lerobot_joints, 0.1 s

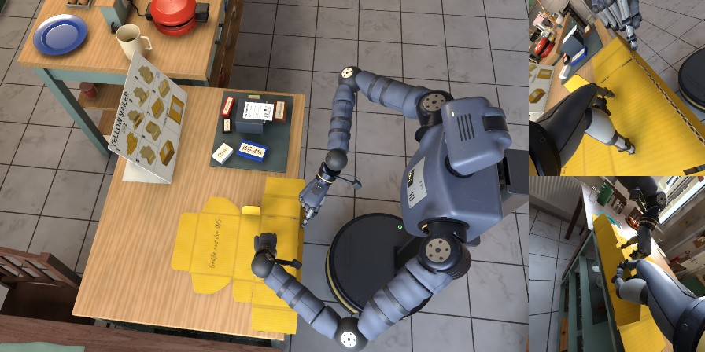R joints 65 38 -94 124 32 -45 43, 407 20 908, 11 17 -98, 51 84 20, 0, tips 33 78 94, 26 113 121, 5 40 64, -10 38 59, -21 38 55. L joints 53 42 -61 84 93 -68 -58, 534 169 873, 1 2 -100, -5 100 2, 72, tips 15 12 123, 15 -107 123, 6 -43 74, -9 -40 66, -21 -39 60. Torso joints 730. Base. Camera 472 550 2304, 8 -42 -90, -99 -13 -3
{"right_j1.pos": 65.0, "right_j2.pos": 38.3, "right_j3.pos": -94.2, "right_j4.pos": 123.6, "right_j5.pos": 31.7, "right_j6.pos": -44.8, "right_j7.pos": 43.1, "right_grip.pos": 0, "right_thumb_x.pos": 32.9, "right_thumb_y.pos": 77.8, "right_thumb_z.pos": 94.3, "right_index_x.pos": 26.1, "right_index_y.pos": 112.7, "right_index_z.pos": 120.8, "right_middle_x.pos": 5.2, "right_middle_y.pos": 40.4, "right_middle_z.pos": 63.8, "right_ring_x.pos": -9.8, "right_ring_y.pos": 38.1, "right_ring_z.pos": 58.6, "right_little_x.pos": -21.4, "right_little_y.pos": 38.0, "right_little_z.pos": 54.9, "left_j1.pos": 52.5, "left_j2.pos": 42.0, "left_j3.pos": -60.5, "left_j4.pos": 83.9, "left_j5.pos": 92.7, "left_j6.pos": -68.1, "left_j7.pos": -58.4, "left_grip.pos": 75, "left_thumb_x.pos": 15.4, "left_thumb_y.pos": 12.3, "left_thumb_z.pos": 123.0, "left_index_x.pos": 15.3, "left_index_y.pos": -106.5, "left_index_z.pos": 123.3, "left_middle_x.pos": 6.1, "left_middle_y.pos": -43.2, "left_middle_z.pos": 74.0, "left_ring_x.pos": -9.5, "left_ring_y.pos": -40.3, "left_ring_z.pos": 65.8, "left_little_x.pos": -21.4, "left_little_y.pos": -38.9, "left_little_z.pos": 59.8, "t1.pos": 730.4, "forward.pos": 0.0, "left.pos": 0.0, "turn_left.pos": 0.0}

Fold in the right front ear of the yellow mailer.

{"right_j1.pos": 62.8, "right_j2.pos": 46.2, "right_j3.pos": -94.7, "right_j4.pos": 128.4, "right_j5.pos": 28.7, "right_j6.pos": -42.0, "right_j7.pos": 42.9, "right_grip.pos": 0, "right_thumb_x.pos": 33.0, "right_thumb_y.pos": 77.9, "right_thumb_z.pos": 95.0, "right_index_x.pos": 24.9, "right_index_y.pos": 112.4, "right_index_z.pos": 120.8, "right_middle_x.pos": 5.2, "right_middle_y.pos": 39.8, "right_middle_z.pos": 64.7, "right_ring_x.pos": -10.1, "right_ring_y.pos": 38.0, "right_ring_z.pos": 59.1, "right_little_x.pos": -22.0, "right_little_y.pos": 37.3, "right_little_z.pos": 54.5, "left_j1.pos": 52.6, "left_j2.pos": 41.4, "left_j3.pos": -61.7, "left_j4.pos": 83.3, "left_j5.pos": 91.1, "left_j6.pos": -68.4, "left_j7.pos": -57.7, "left_grip.pos": 73, "left_thumb_x.pos": 15.1, "left_thumb_y.pos": 12.6, "left_thumb_z.pos": 122.8, "left_index_x.pos": 16.5, "left_index_y.pos": -102.9, "left_index_z.pos": 125.2, "left_middle_x.pos": 6.1, "left_middle_y.pos": -43.5, "left_middle_z.pos": 73.3, "left_ring_x.pos": -9.5, "left_ring_y.pos": -40.3, "left_ring_z.pos": 65.9, "left_little_x.pos": -21.0, "left_little_y.pos": -39.2, "left_little_z.pos": 59.2, "t1.pos": 730.3, "forward.pos": -0.1, "left.pos": 0.0, "turn_left.pos": 0.0}
